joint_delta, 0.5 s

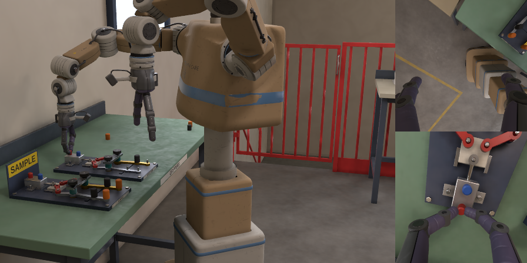R joints 92 27 -116 69 -68 9 70, 461 -307 921, -1 -2 -100, 45 89 -3, 7, tips 0 -12 144, 0 12 146. L joints 143 41 -128 117 -74 33 -112, 337 315 1153, 0 0 -100, 0 -100 0, 126, tips 0 75 146, 0 -74 147. Torso joints 590. Base. Camera 628 1453 1472, -34 -90 -27, -93 35 0

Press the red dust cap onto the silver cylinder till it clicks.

R498500500500502500499493t500516493i500475488 L501500500499500501500500 B500500500
